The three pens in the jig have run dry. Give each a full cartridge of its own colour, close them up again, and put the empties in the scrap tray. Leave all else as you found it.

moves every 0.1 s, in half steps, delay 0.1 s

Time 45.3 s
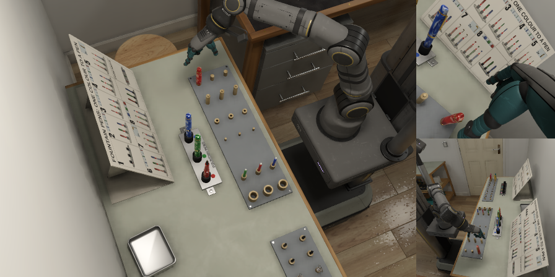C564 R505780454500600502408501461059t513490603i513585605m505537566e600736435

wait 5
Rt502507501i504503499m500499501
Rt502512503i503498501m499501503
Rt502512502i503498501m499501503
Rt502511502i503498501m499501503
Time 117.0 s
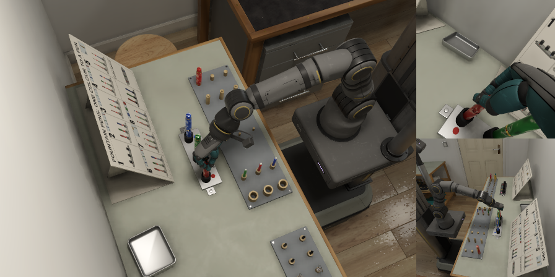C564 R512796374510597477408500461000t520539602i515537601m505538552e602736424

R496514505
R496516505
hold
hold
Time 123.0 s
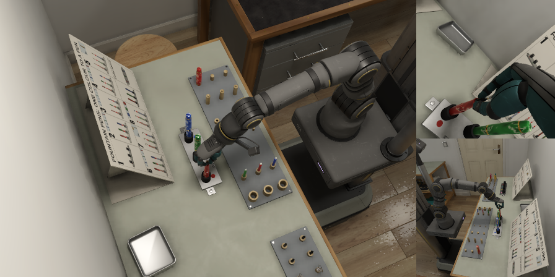C564 R512789374501600501408501461000t513531604i514548605m506536562e604736422

Rm500500497
Rm500500497
hold
R500500500m500500497
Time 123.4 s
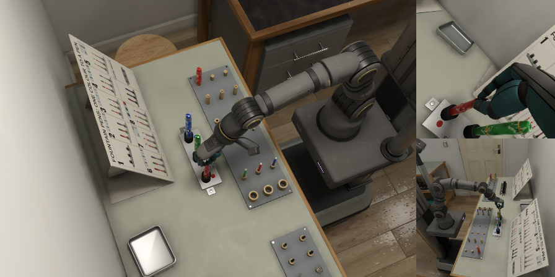C564 R512789374501600501408501461000t513532604i514547604m506536557e604736422

R500502500
R501504498
R500508500m500500498
R500508500
R498510501
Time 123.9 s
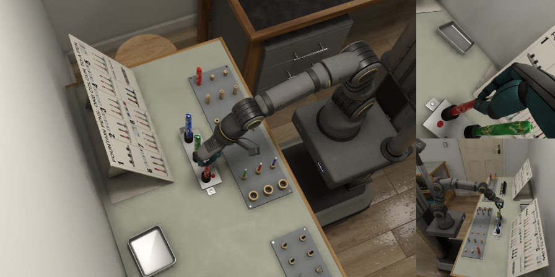C564 R512789374500600501408501461000t513532604i514546604m506537554e604736422

R498512501t501507498i501494498m500501499
R498514499
R500512500
hold
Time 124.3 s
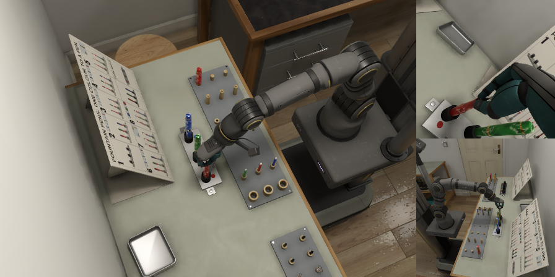C564 R512790374500600500408500461000t513532603i514546604m506537553e604736422

hold
hold
R499514502t502509497i501491497
R499516502t502510497
R499518502t502510496
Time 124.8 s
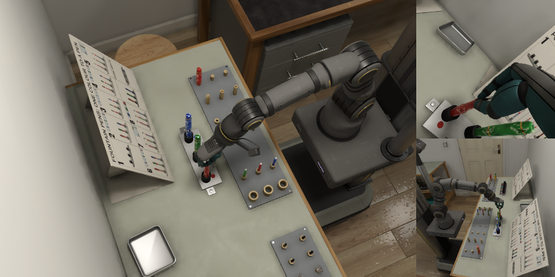C564 R512790374500600500408500461000t513532603i514546604m506538553e604736422

hold
R499520502
R497520503
R497522503
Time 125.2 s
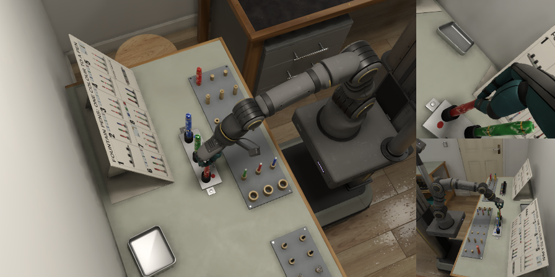C564 R512790374499600500408500461000t513534603i514545604m506538553e604736422

Ri502491497
R499524502
R499526502
hold
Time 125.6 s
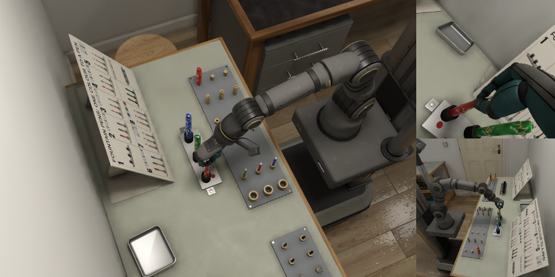C564 R512790374499600500408499461000t514533603i515544604m506538553e604736422

R499528502
hold
R499528502
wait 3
R500530500
R498532499
hold
hold
R498534499
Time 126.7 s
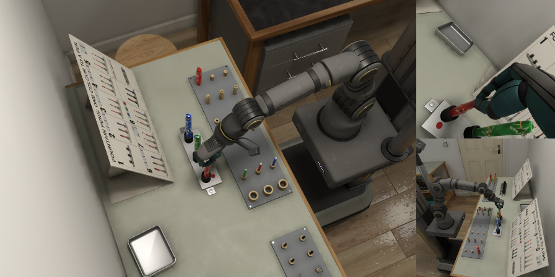C564 R511790374499600500408499461000t514533603i515543604m506538553e604736422

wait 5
R499530502t500508498i500495498
R499526502t500506498i500496498
R499522502t500505499i500497499
R499518502t500504499i500498499
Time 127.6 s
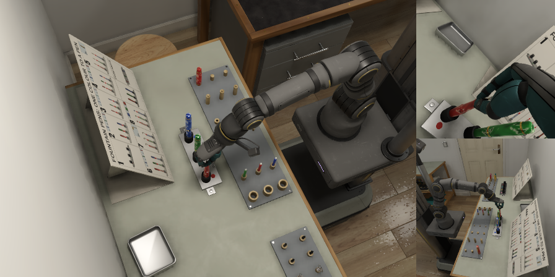C564 R511790374499600500408499461000t513533603i515544604m506538553e604736422

R499512502
R499508502t500503500i500499500
R499504502m500500501
R501500502t500502500
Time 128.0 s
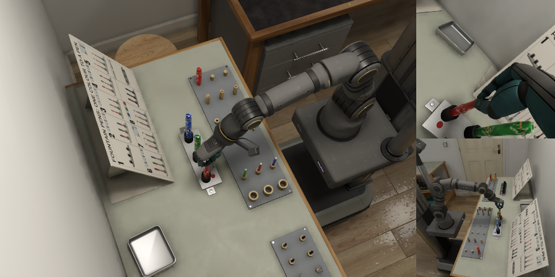C564 R511790374500600500408500461000t513534603i514545604m506538553e604736422

hold
Ri500498499m500500501
hold
hold
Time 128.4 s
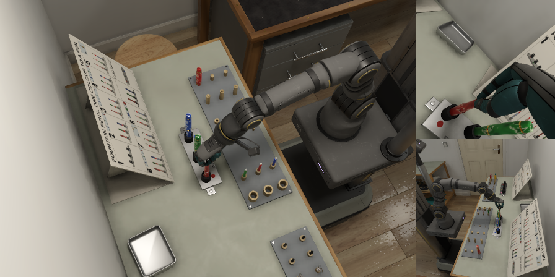C564 R512789374500600501408501461000t513534604i514545604m506538554e604736422

Rt500501499i500500501m500499501
Rt500491502i499510503m499498510
Rt500478503i500526503m498505530
Rt500464501i502536501m497535546
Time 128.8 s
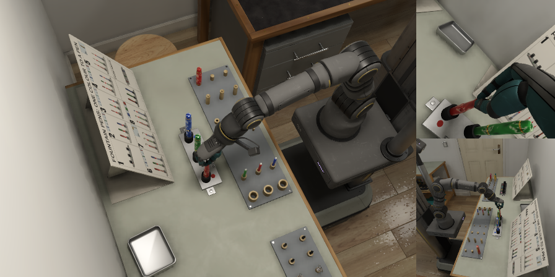C564 R512789374500600501408501461000t513532604i514546605m506536557e604736422

Rt500465498i503527499m497547539
Rt500476497i504521497m498541520
Rm502520503
Rt500495499m501513499
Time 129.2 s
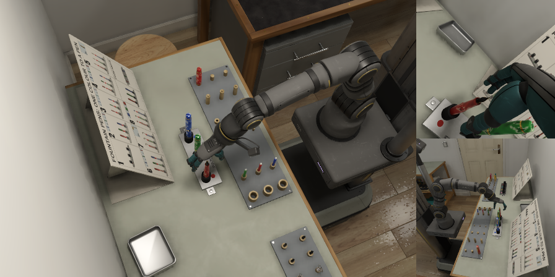C564 R512790374501600501408501461073t513494604i516583606m502577606e604736422

Rm501508499
hold
R500502500t500505501i500491501m500492500
R500506500t500511501i500485501m500489500
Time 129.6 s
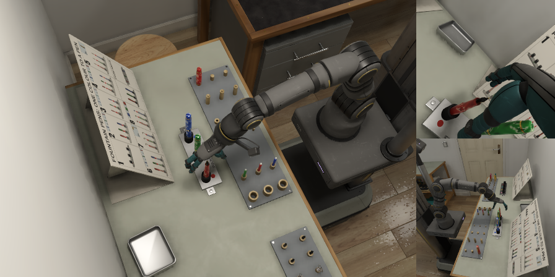C564 R512790374501600501408501461081t512490603i518589604m503589605e604736422

R500514500t500514501i500486501m500489500
R501520502t500512500i500488500m500489500
R501524502t500511500i500488500m500488500
R500522500t500512500i500489500m500488500
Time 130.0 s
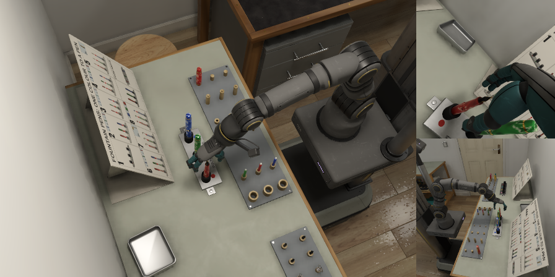C564 R512791374501600501408501461058t513503605i518572606m503576606e604736422

R500518500t500512500i500495500m500488500
R501514498t500509500i500495500m500494500
Rt500503500m500496500
R498504499t500499500i500499500
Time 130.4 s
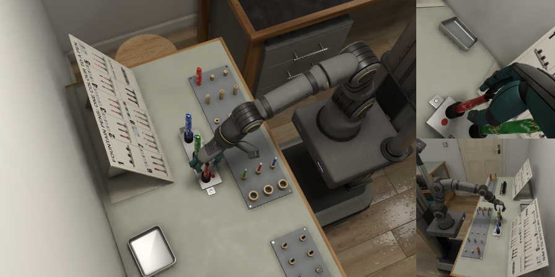C564 R512794374501600501408501461033t513516605i518562606m503562606e604736422

Rt500504499i500496499m500497499
Rt500502500i500499500m500499500
R499500502t500503500i500497500m500499500
Rt500500501i500501500m500501500
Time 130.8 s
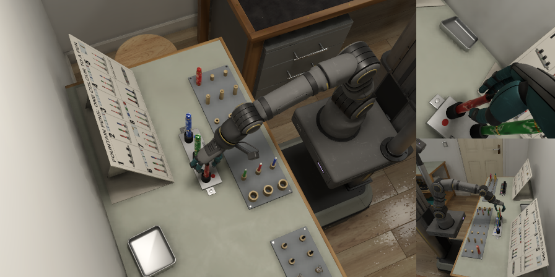C564 R512795374501600501408501461027t513519604i518558605m503559605e604736422

Rt500499500
Rt500499500
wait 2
Rt500504500i500498500m500497500
Rt500506500i500496500m500495500
R498500499i500496500m500495500
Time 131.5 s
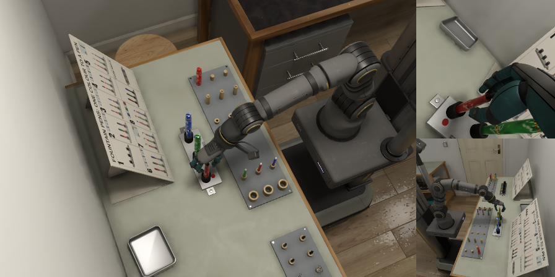C564 R512795374501600501408501461025t513520605i518558605m503559605e604736422

Rt500505500i500496500m500495500
Rt500505500i500496500m500495500
Rt500505500i500496500m500495500
Rt500505500i500496500m500495500
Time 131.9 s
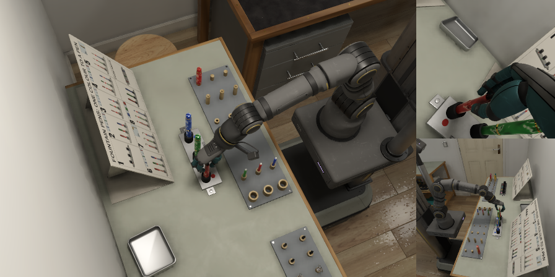C564 R512795374501600501408501461013t513527605i518553605m503552605e604736421

Rt500505500i500496500m500495500
Rt500505500i500495500m500495500
Rt500502499i500499500m500499500
Rt500507497i500497498m500499498
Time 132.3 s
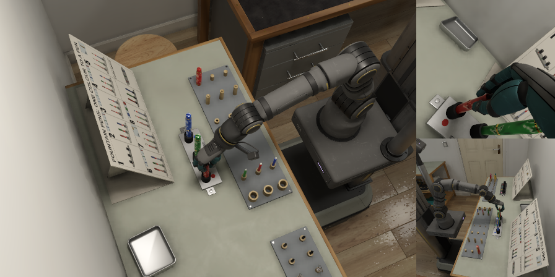C564 R512795374501600501408501461007t513530605i518550606m503548606e604736421

Rt501513495i500494497m501497498
Rt501515495i500492497m501496498
Rt501513495m500495498
hold
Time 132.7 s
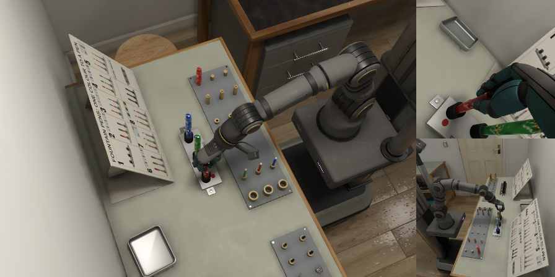C564 R512795374500600501408501461004t513532604i518549605m504549605e604736421

hold
R499498502t501511496
R499496502
R498494501
R498494501
R498494501t500507497i499495498m501496498
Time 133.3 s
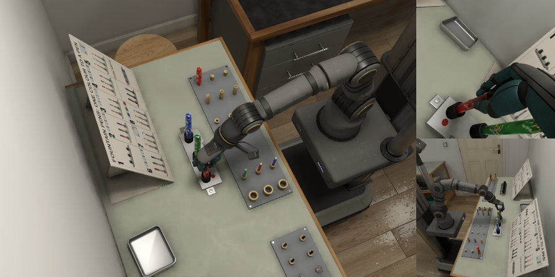C564 R512795374501600501408501461004t513532604i519549605m503548605e604736422

R498494499
hold
Rm500497499
hold
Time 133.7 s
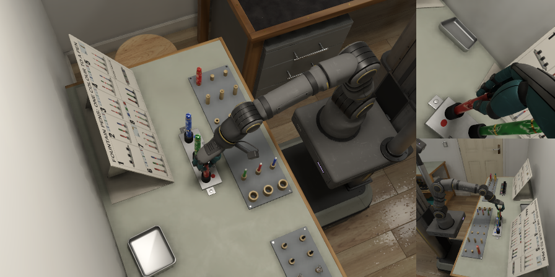C564 R512794374501600501408501461005t513531604i518549605m503548605e604736422

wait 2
R499496502
R499490502
R501484502
R501480502
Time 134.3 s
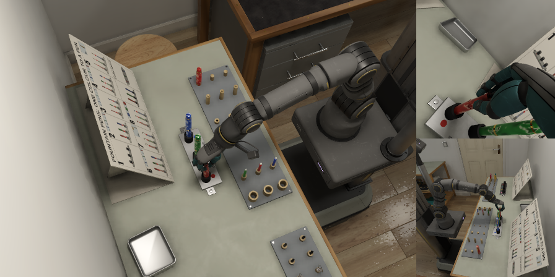C564 R512793374501600501408501461005t513531604i518549605m503548605e604736422

R501476502
R499474502
R498474501
R498474499
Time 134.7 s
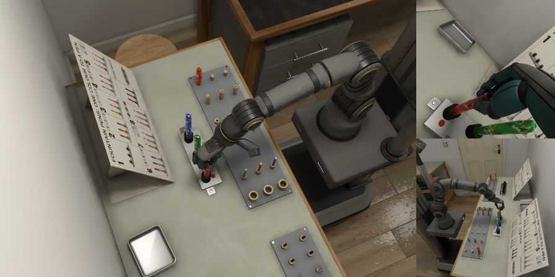C564 R512790374500600501408501461005t513531604i518549605m503548605e604736422

R498474499
R500476500
R499480502
R499482502m501496498
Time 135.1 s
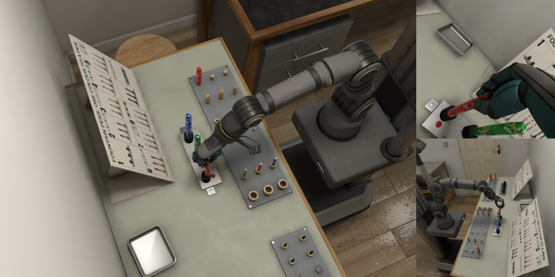C564 R512786374501600501408501461005t513531604i518549605m503548605e604736422

R499486502
R499488502
Rt500509497i499494498
hold
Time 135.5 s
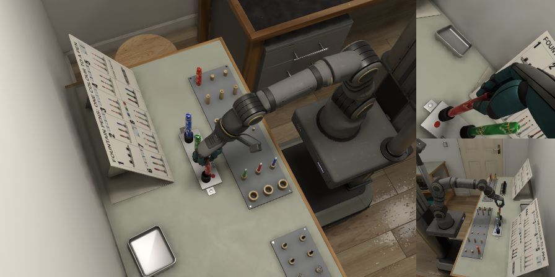C564 R512784374501600501408501461005t513531604i518549605m504548605e604735422

hold
Rt500510497
hold
hold
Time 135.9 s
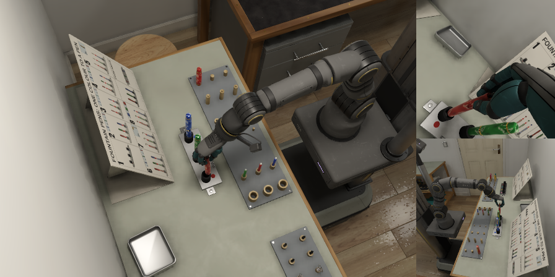C564 R512783374501600501408501461005t513531604i518549605m504548605e604735422

R498500499t500511497i500493498m500495498
R496502499
R494506498t500511496
R492510498
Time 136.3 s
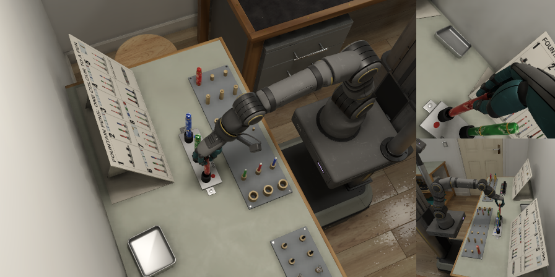C564 R512783374501600501408501461004t513532604i518549605m503548605e604736422

R494512498i499493497
R494512500t500511496i499492497
R496512501
R498510501
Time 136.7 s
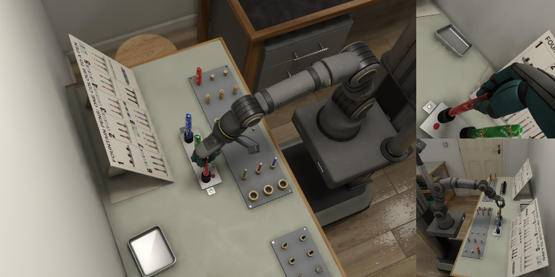C564 R511785373501600501408501461004t513532604i518549605m503548605e603736422

R499508502
R499508502
R499508502
R499508502
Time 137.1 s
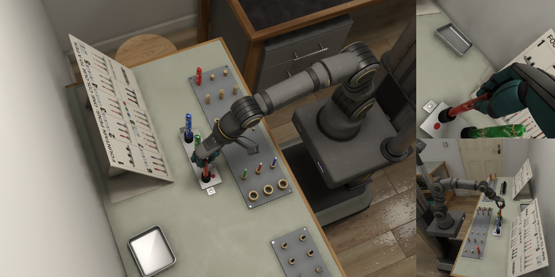C564 R511787374501600501408501461004t513532604i518549605m503548605e603736421

R499510502
R500510500
hold
hold
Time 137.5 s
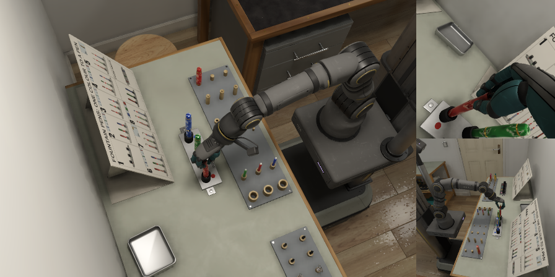C564 R511788374501600501408501461004t513532604i518549605m503548605e603736421

hold
hold
R499502502
R501504502
R503506505
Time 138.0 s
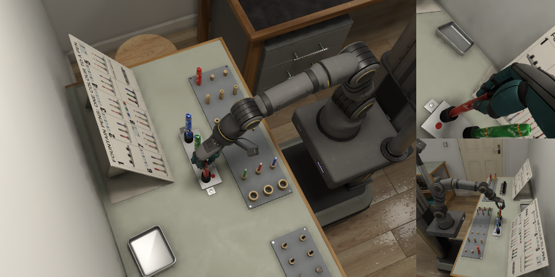C564 R511789374501600501408501461004t513532604i518549605m503548605e603736421

R505510504
R505512504
R504514501
R502514501
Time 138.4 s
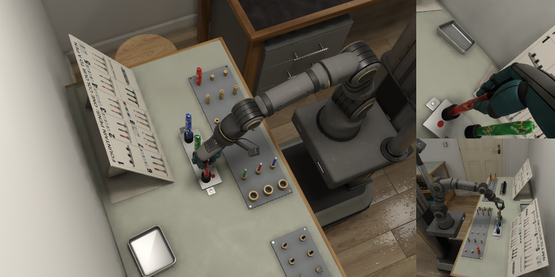C564 R512790374500600501408501461004t513532604i518549605m503548605e604736422

R500514500
R500514500
R502512501
R502510499
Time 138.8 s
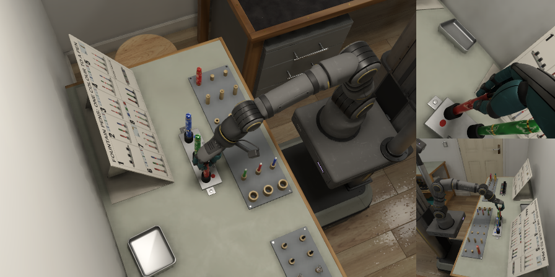C564 R512793374500600501408501461004t513532604i518549605m503548605e604736422

R502508501
R499508502
R498508501
R498508501
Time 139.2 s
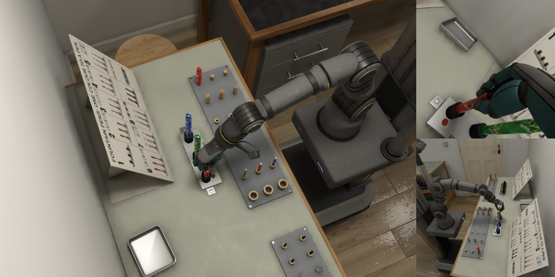C564 R512794374500600501408501461004t513532604i518549605m503548605e604736422

R500506500
R501506502
R501506502
R501508502
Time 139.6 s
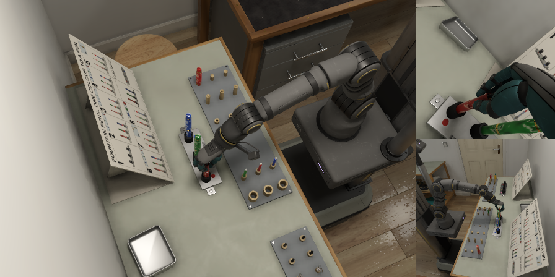C564 R512795374500600501408501461004t513532604i518549605m503548605e604736422

hold
R498498499
R498498499
hold
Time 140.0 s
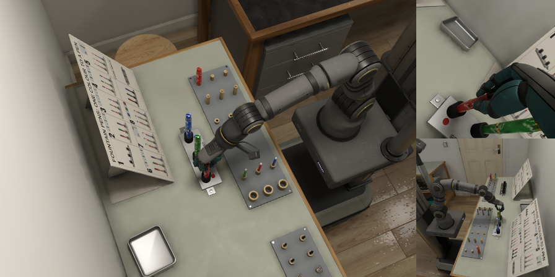C564 R512795374500600501408501461004t513532604i518549605m503548605e604736422

Rt501511496m501494497
hold
hold
R499502502t501514495i499491497
R499504502t502517493i499489495m500493496
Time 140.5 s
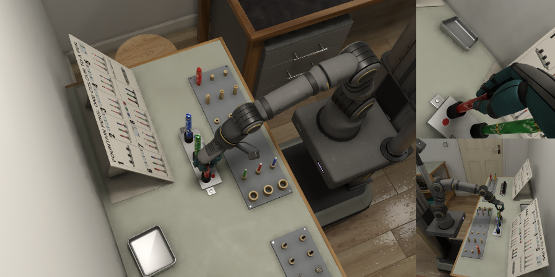C564 R512795374500600501408501461004t513531604i518549605m504548605e604736422

R499506502t502518493m500492496
R499508502
R499510502
R499512502
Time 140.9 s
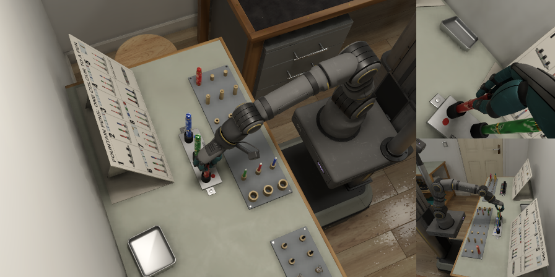C564 R512795374500600501408500461003t514532604i518547604m503548605e604736422

R499512502
R498512501
R498514499
Rt500518493i498491497
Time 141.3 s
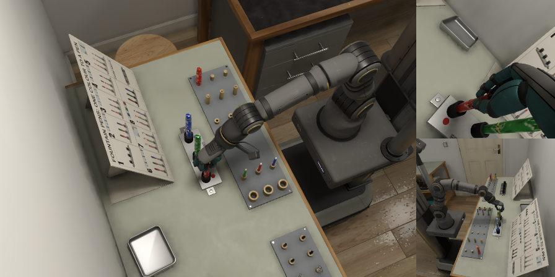C564 R512796374500600501408500461003t515532604i518547604m503547604e604736422

hold
hold
hold
R498514499501510498500t498518493i500490496
R499514498501518498500
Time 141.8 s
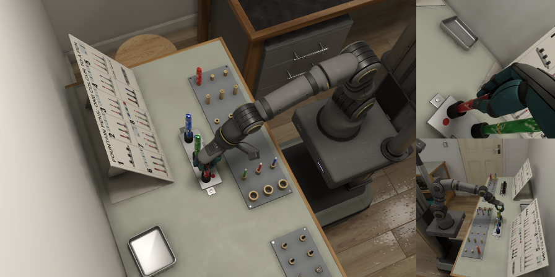C564 R512796374500600501408500461003t515532604i517548604m503547604e604736422

R499514498501526498500
R499514498501530498500
R499514498501532498500
R498514499501532498500
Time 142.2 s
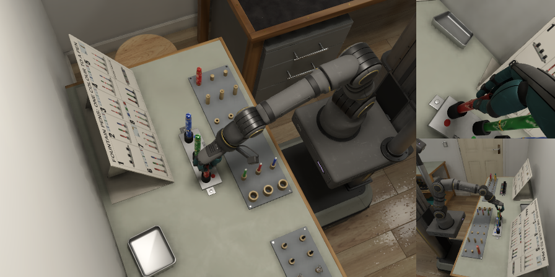C564 R512796374500600501404500471003t514532604i518547604m503548604e604736420

R499516502501532498500
R499516502501530498500
R498516499501530498500
R496514499501530498500
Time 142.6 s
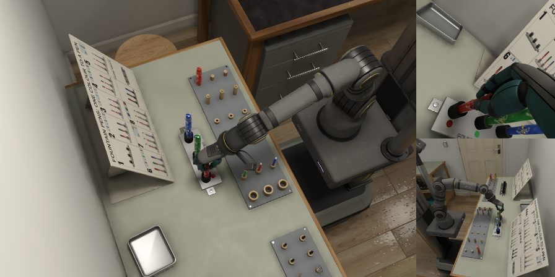C564 R512796374500600500401500488003t512532604i518546604m503549605e604736418

hold
R498514501500514500500i499493497m502490495
hold
hold
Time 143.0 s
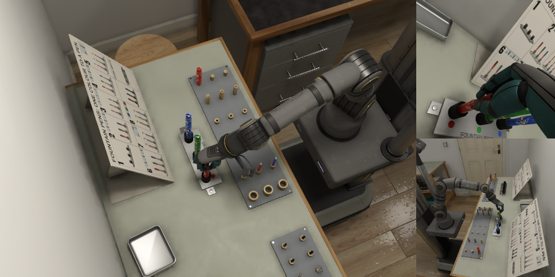C564 R512796373500600500400500500003t511532604i518546604m503549605e604737416

Rt502519492m500491496
hold
hold
Rt503523489i500490496m501488495
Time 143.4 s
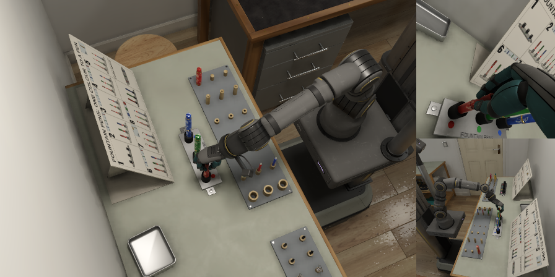C564 R512796373500600500400500502003t511532604i517546604m503550605e604737416

R498516501t504524489
Rt504524488m501487494
R499518502i498490495
R499520502501500496500
R499522502m500489495
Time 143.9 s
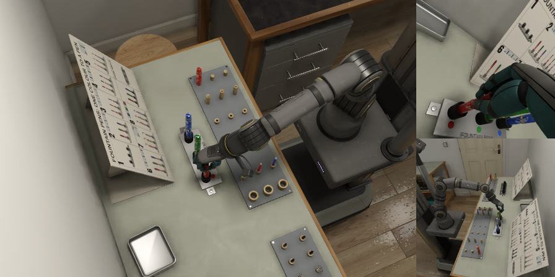C564 R512796373499600500400499502003t512532604i518546604m504550605e604737416

R498524499
Rt503525488i500488495m500490497
hold
hold
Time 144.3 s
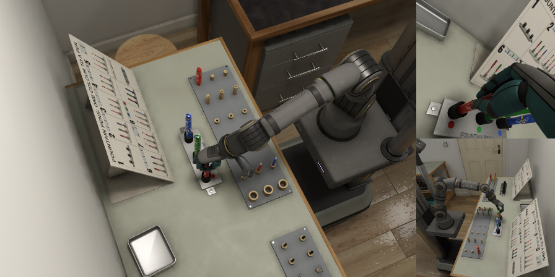C564 R512797373500600501400500502002t515533604i517545603m504549604e604737416

Rt500520490m500488495
hold
hold
Rm502490496
